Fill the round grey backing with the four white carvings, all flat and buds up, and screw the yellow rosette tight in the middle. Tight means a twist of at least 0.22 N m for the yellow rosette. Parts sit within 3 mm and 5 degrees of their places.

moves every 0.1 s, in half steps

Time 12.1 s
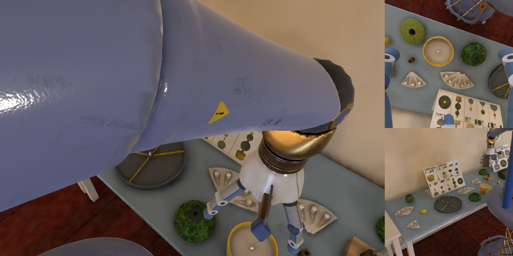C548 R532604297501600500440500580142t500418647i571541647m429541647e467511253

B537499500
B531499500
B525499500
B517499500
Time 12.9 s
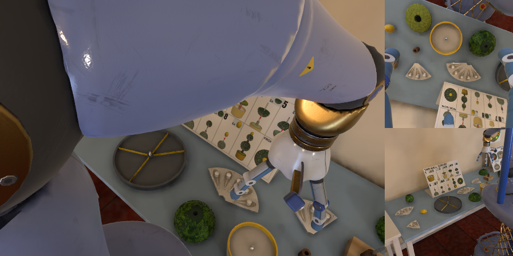C548 R543604304501600500440500580142t500418647i571541647m429541647e480511262

R511510505500504500500t500501500i499500500m501500500
R522520510500512500500t500507500i494497500m506497500
R542538519500522500500t500512500i490494500m510494500
R564554527500532500500t500511500i491494500m509494500
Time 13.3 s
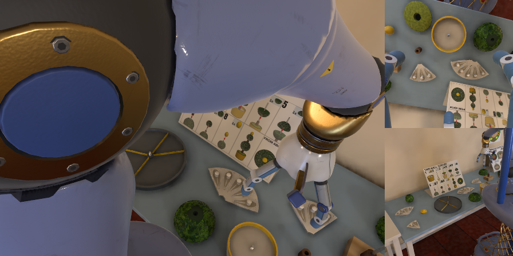C548 R549610308500600500450500586129t500428647i563536647m437536647e485512267

R584568537500544500500t500509499i491495499m509495499
R601576544500552500500t500506500i491495500m509495500
R611578546501556498500t500505500i490495500m510495500
R613578547501558498500t500505500i490494500m510494500
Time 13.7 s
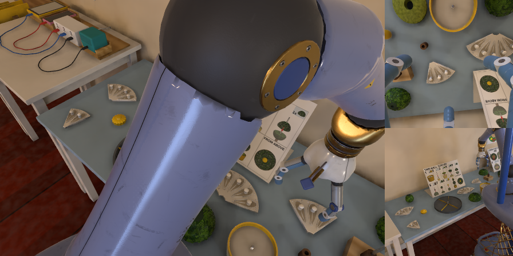C548 R571627317499600499486500599107t500436647i552530647m448530647e506522283

R613578547501560498500t500507500i490494500m510494500
R612580549502558496500t500508500i490494500m510494500
R601580544502550496500t500508500i490494500m510494500
R584580537502544496500t500508500i490494500m510494500
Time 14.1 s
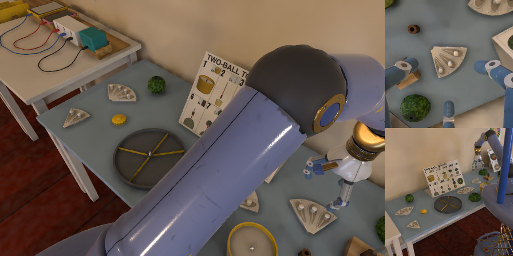C548 R593644328498600499526501597082t500445647i540523647m460523647e526542297

R563580527502534496500t500508500i490494500m510494500
R541578517502522496500t500508500i489494500m511494500
R523578508t500511500i489494500m511494500
R509578504501504498500t500512500i489494500m511494500
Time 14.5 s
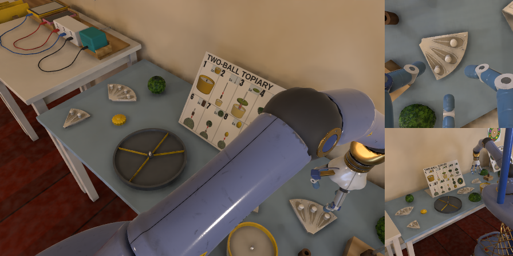C548 R601661331499600500539501592055t500457647i527516647m473516647e535559302

R502570501t500512500i490494500m510494500
R500562500t500512500i495497500m505497500
R500546500t500512500i496498500m503498500
R500526500t500504500i497499499m503498499
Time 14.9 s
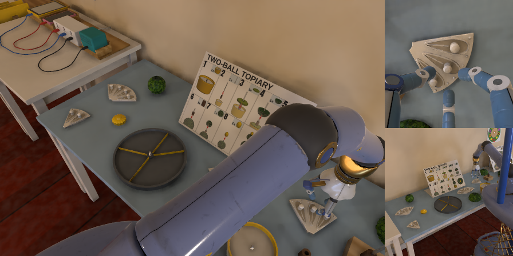C548 R601673331499600500540501592034t500472647i520512647m480512647e538567303

R500510500501500498500t500507497i488493495m512493495e497504507
Rt500503500i500499500m501500500
R500500500t500504499i497498499m503498499
Rt500510497i491495495m509495495
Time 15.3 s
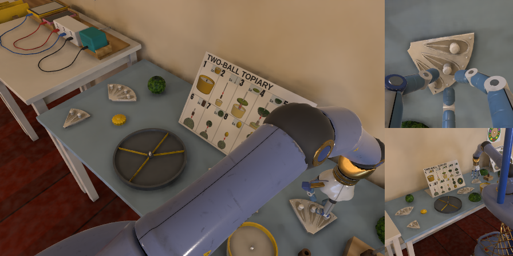C548 R601674331500600500540500592023t500476646i515509645m485509645e538567304

Rt500502501i504502501m496502501
hold
R498504499
R495512496
